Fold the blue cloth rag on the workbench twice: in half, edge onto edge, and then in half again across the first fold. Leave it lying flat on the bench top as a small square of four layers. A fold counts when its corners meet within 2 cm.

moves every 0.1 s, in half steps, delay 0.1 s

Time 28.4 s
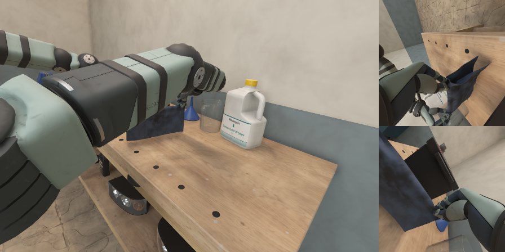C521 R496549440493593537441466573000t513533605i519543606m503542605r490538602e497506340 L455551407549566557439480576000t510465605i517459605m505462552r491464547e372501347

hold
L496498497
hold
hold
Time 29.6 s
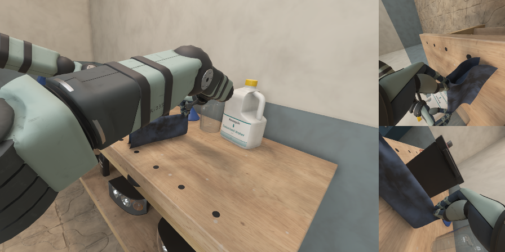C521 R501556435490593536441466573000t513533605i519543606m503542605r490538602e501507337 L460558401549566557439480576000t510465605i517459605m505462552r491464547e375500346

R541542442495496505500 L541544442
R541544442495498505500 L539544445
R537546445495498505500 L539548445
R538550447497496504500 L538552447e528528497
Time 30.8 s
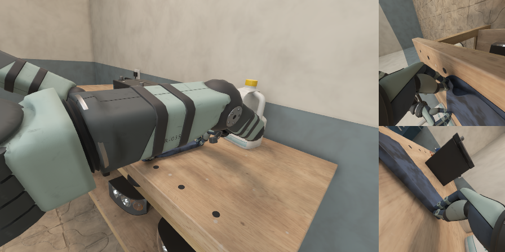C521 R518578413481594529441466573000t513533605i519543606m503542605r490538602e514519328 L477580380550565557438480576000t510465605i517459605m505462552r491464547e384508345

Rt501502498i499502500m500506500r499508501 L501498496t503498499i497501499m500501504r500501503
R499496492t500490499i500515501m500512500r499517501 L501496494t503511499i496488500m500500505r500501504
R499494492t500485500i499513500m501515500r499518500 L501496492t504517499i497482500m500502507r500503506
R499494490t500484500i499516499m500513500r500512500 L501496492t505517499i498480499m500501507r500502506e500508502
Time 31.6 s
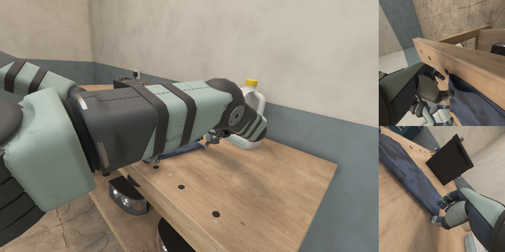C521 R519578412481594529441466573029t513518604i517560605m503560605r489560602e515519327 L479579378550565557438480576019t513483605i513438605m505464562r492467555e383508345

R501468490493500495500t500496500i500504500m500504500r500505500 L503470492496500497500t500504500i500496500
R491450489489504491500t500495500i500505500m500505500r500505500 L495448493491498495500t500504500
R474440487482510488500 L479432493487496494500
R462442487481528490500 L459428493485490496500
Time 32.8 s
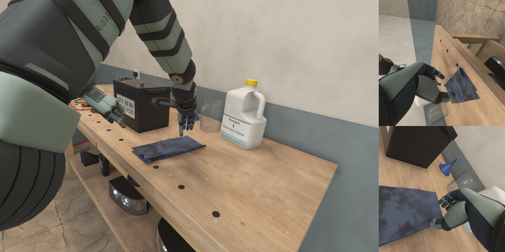C521 R500563405500600509529491595040t513513604i517565605m503566605r489566602e474472327 L448552378527583549413499549025t513487605i513435605m505464562r492466556e356486342

R446494485488574503500 L418460504481472506500
R454494488490566503500 L428464505483474506500
R465494490492552501500 L446474503486480504500
R477496493496532500500 L466484500492488503500
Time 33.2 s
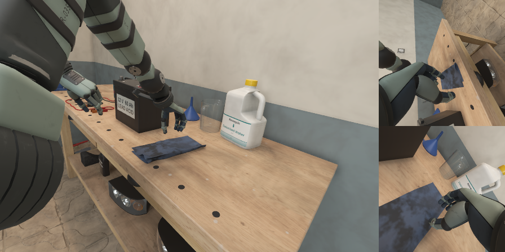C521 R489562402500600502571499570040t513513604i517565605m503566605r489566602e454471328 L431544379514590542405500531025t513487605i513435605m505464562r492466556e343479337

R489498495498514500500 L484492500
R500498498500504500500
hold
hold
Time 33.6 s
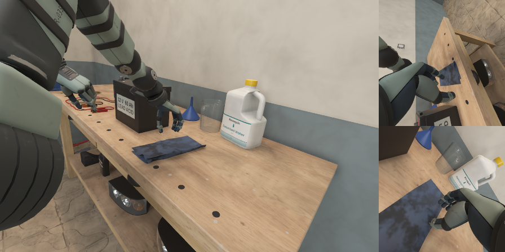C521 R487562401500600500578500562040t513513604i517565605m503566605r489566602e449472329 L428543379512591540404500528025t513487605i513435605m505464562r492466556e340478335

hold
hold
R502498500
L502500498
hold
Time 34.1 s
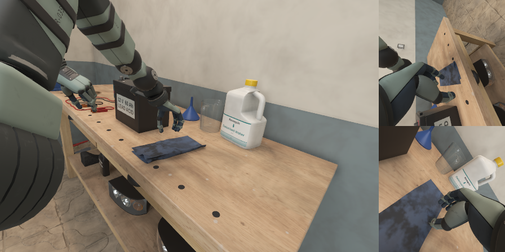C521 R487561402500600500578500562040t513513604i517565605m503566605r489566602e450472329 L428543379512591540404500528025t513487605i513435605m505464562r492466556e340478335

R500500498
hold
Lt500498500i500501500
L504504501502504498500t500494500i500504500
L511510505503512496500i500505500
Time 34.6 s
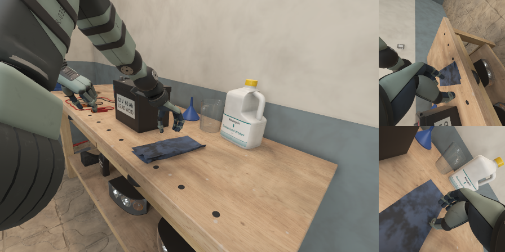C521 R488562402500600500578500562040t513513604i517565605m503566605r489566602e450472329 L429543380512591540404500528025t513486605i513435605m505464562r492466556e341478335

L517520510507520493500
L524524513511528491500t500497500
L528528515511532491500t501491498i501508499m500500499r500500498
L528530515511532491500t500499500i500501500m500500501r500499500
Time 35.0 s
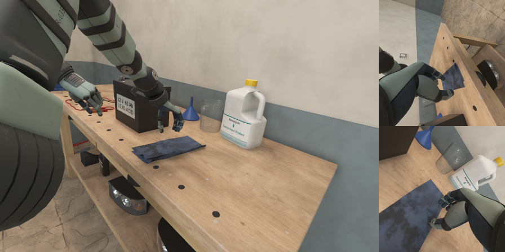C521 R488562402500600500578500562040t513513604i517565605m503566605r489566602e450472329 L433548382523587543410503544016t513480605i513440605m505464562r492466556e342482339

L528530515511532489500t500502500r500499500
L528528515513532488500r500500501
L528530517513532488500
L528530517511532491500t500501500
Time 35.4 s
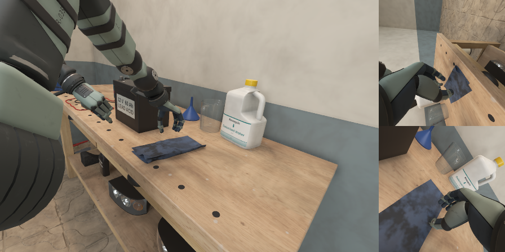C521 R488562402500600500578500562040t513513604i517565605m503566605r489566602e450472329 L440554386540581542423505564015t513480604i513441605m505464563r492466555e347490345

L528530515511532491500
L528530515511532489500
L526528515511532489500
L524528515511532489500
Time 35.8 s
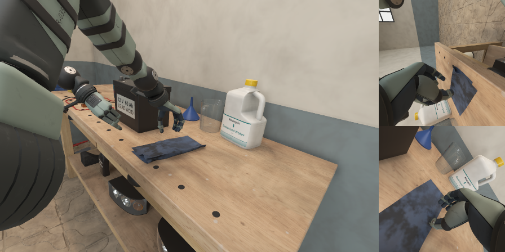C521 R488562402500600500578500562040t513513604i517565605m503566605r489566602e450472329 L446560389553576538438505578016t513481604i513441605m505464563r492466556e354500349

L520528514513532488500
L518530514511530491500
L522542513507520493500
L526560515
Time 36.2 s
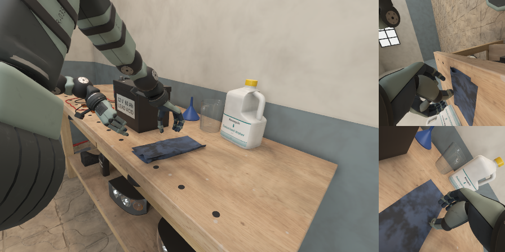C521 R488562402500600500578500562040t513513604i517565605m503566605r489566602e450472329 L452567393568568528460502592016t513481604i513441605m505464563r492466556e363513352

L522564513
L513552508
L504528501
hold
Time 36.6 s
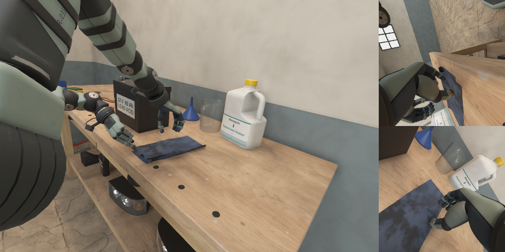C521 R488562402500600500578500562040t513513604i517565605m503566605r489566602e450472329 L456579395569567527462502592016t513481604i513441605m505464563r492466556e373526351

L496500497
hold
hold
hold
hold
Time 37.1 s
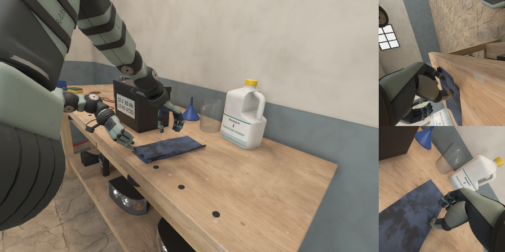C521 R488562402500600500578500562040t513513604i517565605m503566605r489566602e450472329 L456580395569567528461501592016t513481604i513441605m505464563r492466556e373528351

L496496497
hold
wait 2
L498500496
L497506494
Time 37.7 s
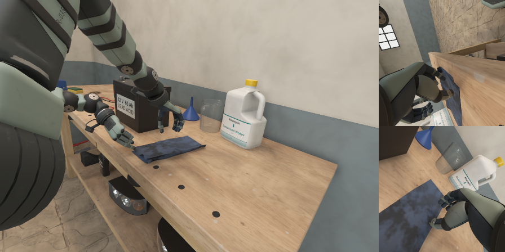C521 R488562402500600500578500562040t513513604i517565605m503566605r489566602e450472329 L456579396569567528461501592016t513481604i513441605m505464563r492466556e373527351

L495512493
L495514495
L498514496
L498510496
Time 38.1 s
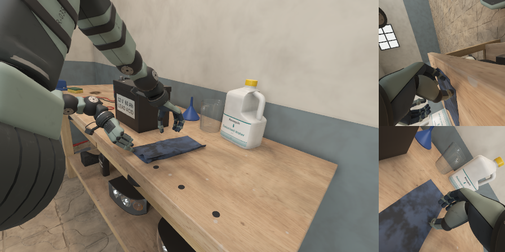C521 R488562402500600500578500562040t513513604i517565605m503566605r489566602e450472329 L456582395569567528461502592016t513481604i513441605m505464563r492466556e373529351

L498504496
L498502496
L498504496
hold
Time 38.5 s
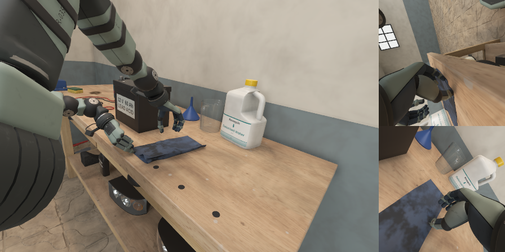C521 R488562402500600500578500562040t513513604i517565605m503566605r489566602e450472329 L456583395569567528461501592016t512480604i513441605m505464563r492466556e373530351

Li500501500
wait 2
L500502496500502500500i500500501
L499502494500504500500t502494499i501506499m500500499r500500499
L501504492500506500500t502486497i502513497m500500497r500500497
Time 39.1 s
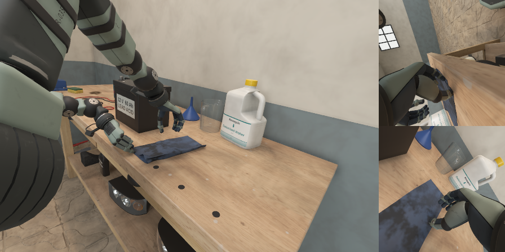C521 R488562402500600500578500562040t513513604i517565605m503566605r489566602e450472329 L456583395569567528462501592015t512480604i512441606m505464563r492466556e373530351

L501504492500506502500t503478494i504521493
L501502492500506502500t503480494i504520493m500500497
L499502494500506500500i503516494m500500497r500500498
L497504494500508500500t501492497r500500498
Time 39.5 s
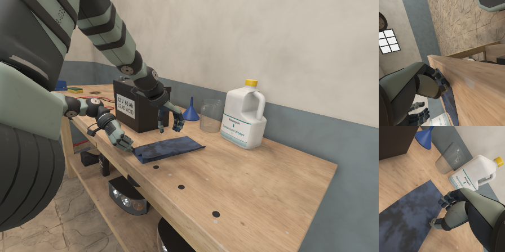C521 R488562402500600500578500562040t513513604i517565605m503566605r489566602e450472329 L457583394570567525466501594000t513463600i516456601m506464559r492466553e376532350

L497504494500508500500t501491496i500510496m500500497r500500498
L499504492500506502500t502490496i501510496r500500498
L501502490500506502500t502489496i501511496m500500497r500500498
L501502490500506500500r500499498
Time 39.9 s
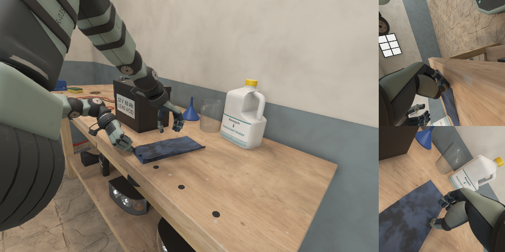C521 R488562402500600500578500562040t513513604i517565605m503566605r489566602e450472329 L457584394571567522470501595000t512464601i515457602m506464556r492466551e380535348

L499504490498504500500t502490496i501509496m500500498r500499498
Lt502492497i501507498m500499498r500499498
L499502492t502496499i501503499
L497502492t501498500i499500501r500499499
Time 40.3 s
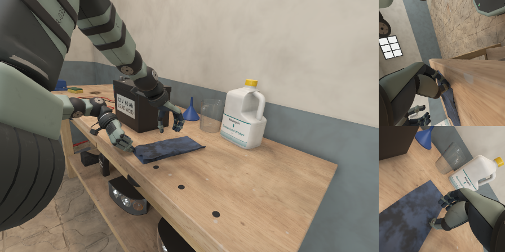C521 R488562402500600500578500562040t513513604i517565605m503566605r489566602e450472329 L457583394572567519473501596000t512464602i515457602m506463553r492465548e384538346

Lt501500501i499499501
Lt501501501i499497502m500500501r500499500
Lm500500502r500500502
Lt501501500i499497501m500500503r500501503
R498498496500494500500t500503500i500497500m500497500r500497500 Li499496501m500500504r500501503
